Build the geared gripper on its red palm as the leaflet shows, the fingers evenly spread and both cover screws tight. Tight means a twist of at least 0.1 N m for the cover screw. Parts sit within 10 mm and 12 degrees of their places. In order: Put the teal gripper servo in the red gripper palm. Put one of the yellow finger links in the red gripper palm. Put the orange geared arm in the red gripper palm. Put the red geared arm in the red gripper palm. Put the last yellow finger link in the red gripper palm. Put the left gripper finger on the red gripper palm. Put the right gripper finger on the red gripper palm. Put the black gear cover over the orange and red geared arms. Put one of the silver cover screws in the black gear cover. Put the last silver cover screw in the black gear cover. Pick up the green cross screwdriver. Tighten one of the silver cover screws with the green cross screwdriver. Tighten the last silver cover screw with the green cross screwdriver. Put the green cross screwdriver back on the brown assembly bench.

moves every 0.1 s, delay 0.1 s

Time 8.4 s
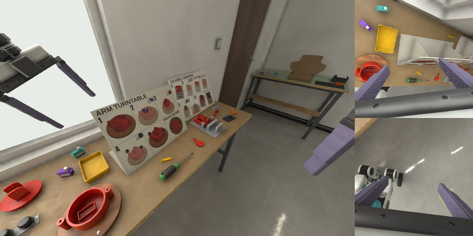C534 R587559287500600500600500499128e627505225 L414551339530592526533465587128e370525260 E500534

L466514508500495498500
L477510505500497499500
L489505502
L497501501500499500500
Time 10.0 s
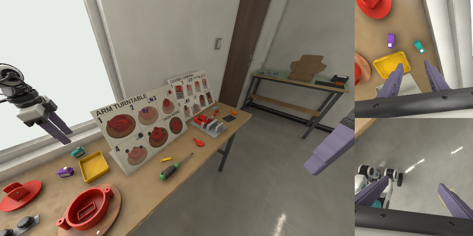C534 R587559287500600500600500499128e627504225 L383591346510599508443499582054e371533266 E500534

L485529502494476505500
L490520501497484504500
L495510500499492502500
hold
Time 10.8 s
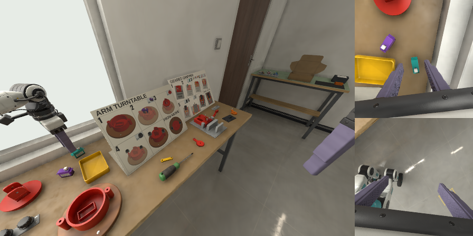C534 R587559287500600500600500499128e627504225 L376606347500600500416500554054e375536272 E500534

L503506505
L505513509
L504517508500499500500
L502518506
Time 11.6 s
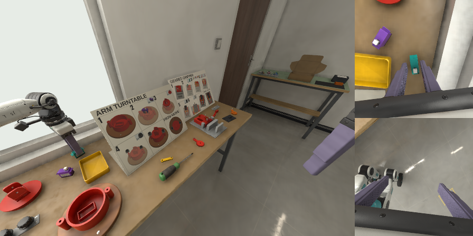C534 R587559287500600500600500499128e627504225 L378615350500600500415500553033e378540276 E500534

L500500500
L500500500500500500467
hold
hold
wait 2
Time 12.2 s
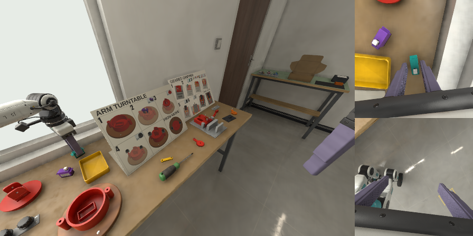C534 R587559287500600500600500499128e627504225 L378615350500600500415500553032e378540276 E500534

hold
hold
hold
L500490500
L500478500
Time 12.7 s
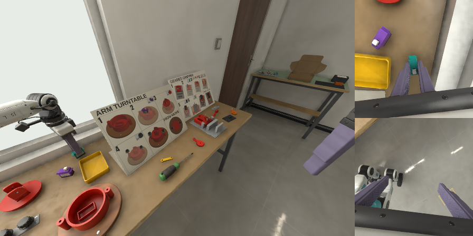C534 R587559287500600500600500499128e627504225 L378615350500600500415500553019e378540276 E500534

L500465500
L501457499
L509456490e495481491
L518462480e489483481
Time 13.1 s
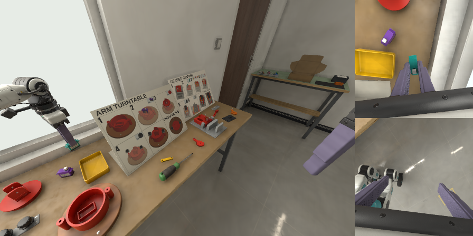C534 R587559287500600500600500499128e627504224 L378599349500600500415500553019e378535275 E500534

L526474470
L532485463499500499500
L534489460
L535490460
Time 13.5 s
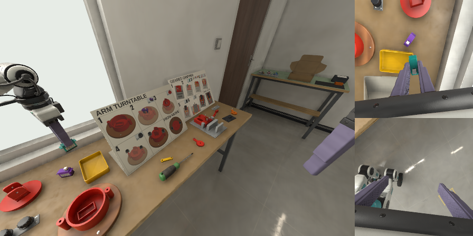C534 R587559287500600500600500499128e627504225 L390588335499600501415499553019e371530265 E500534

L536490460
L536490460
L535489460
L535490460
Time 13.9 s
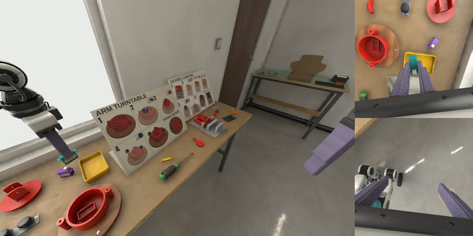C534 R587559287500600500600500499128e627504225 L405583318499600501415499553019e367531256 E500534

L536490460
L535490461e499493495
L533490463
L530491466
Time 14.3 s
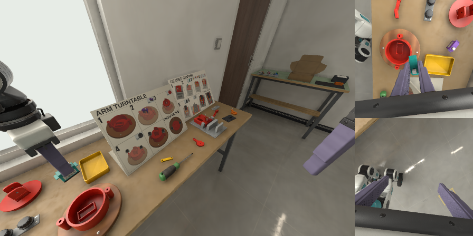C534 R587559287500600500600500499128e627504225 L420579300499600501415499553019e365529252 E500534

L523494474
L516496483
L508498491
hold
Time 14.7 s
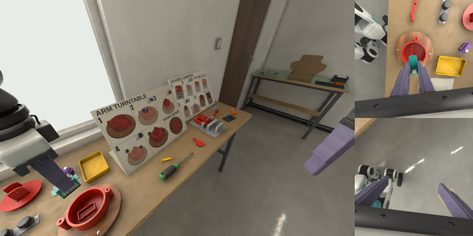C534 R587559287500600500600500499128e627504225 L429576290500600500415500553019e366527253 E500534

L501500500
hold
hold
hold
R502501499500502501500
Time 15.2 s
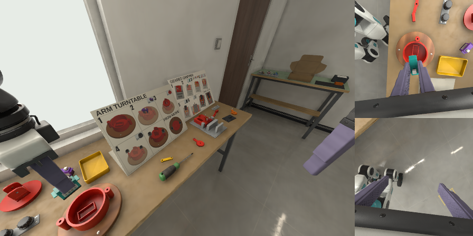C534 R587559287500600500600500499128e627504225 L429576290500600500415500553019e366527253 E500534

R504502498500503501500
R505502498501505501500e503506494 L500500500
R506503497501506502500e503507492
R507505496500507503500e505511492
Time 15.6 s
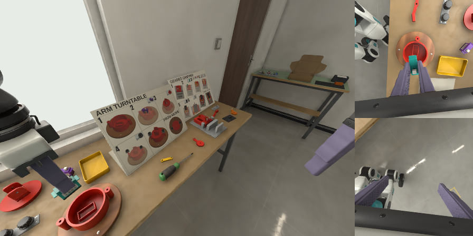C534 R589559286499600501600501494128e628507223 L429576290500600500415500553019e366527253 E500534

R508507496500508503500e506514492
R507507496500509503500e506516492
R505508496500509504500e506518493
R504510496500509504500
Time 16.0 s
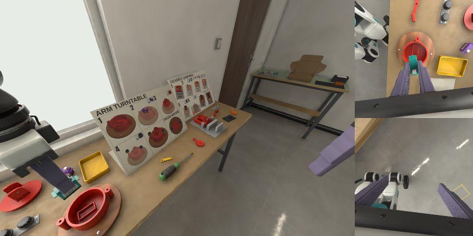C534 R592562284494600502598506482128e631513219 L429576290500600500415500553019e366527253 E500534

R502512497499509504500
R499513498498508505500e506523500
R497513500498508505500e506525503
R494513501498507504500e505524508
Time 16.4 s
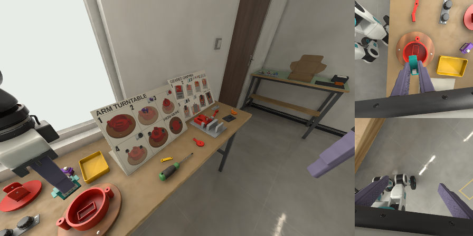C534 R593567283486599502594513468128e634523218 L429576290500600500415500553019e366527253 E500534

R491513502498505504500e504523511
R489512503498504503500e503522514
R487511504498503502500e503520517
R485510505498502501500e501519520
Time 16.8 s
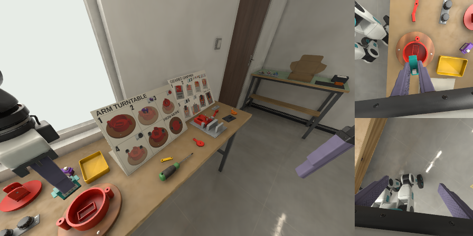C534 R589573284480598501590518460128e635533222 L429576290500600500415500553019e366527253 E500534

R484507506e499516522
R485506507499501499500e498510523 Le501499500
R486504507499501497500e497504523 Le501500500
R487502507499500496500e497502524
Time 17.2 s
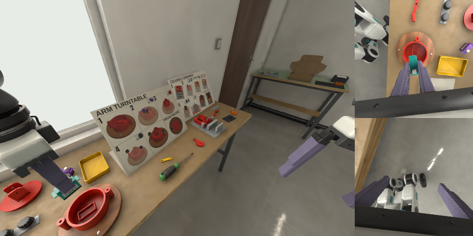C534 R582577287480598499589518457128e635541232 L429576290500600500415500553019e366527253 E500534

R488502506500500495500e496499522 Le500499499
R490501506500500495500e496497520
R492499505500500495500e495494518 Le501498500
R494499505501500495500e495492514
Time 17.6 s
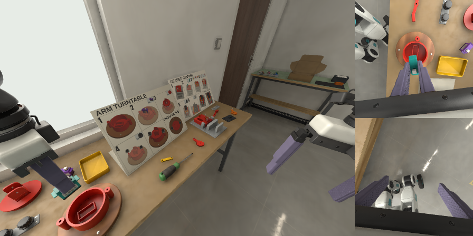C534 R577577290488599498590510457128e634540242 L429576290500600500415500553019e366526253 E500534

R495499504501500495500e496493512
R496499503501500495500e495492512
R497498503501500495500e497494510
R499498502501501497500
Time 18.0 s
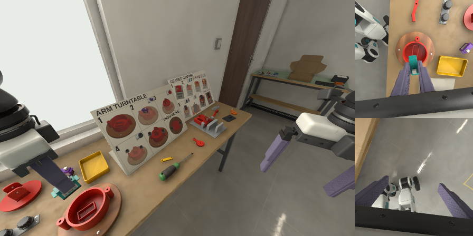C534 R575577292496600499590503457128e632536248 L429576290500600500415500553019e366526253 E500534

R499499502501500498500
hold
R500500500500500499500
hold
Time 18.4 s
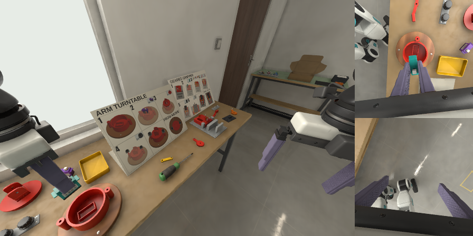C534 R574576293500600500590500456128e631536251 L429576290500600500415500553019e366526253 E500534

R500500500
hold
Re501495497
R500496500 L500496500
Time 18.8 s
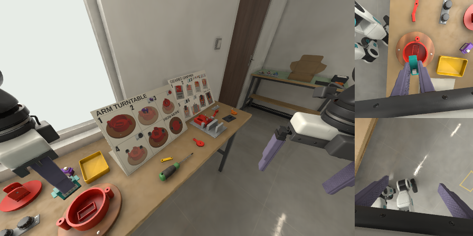C534 R574576293500600500590500456128e631536251 L429576290500600500415500553019e366526253 E500534

R500489500e500490500 L500489500e500493501
R500482500e500484501 L500481500e500485501
R500476500e500480501 L500476500e500479501
R500477500e500479501 L500477500e500479501
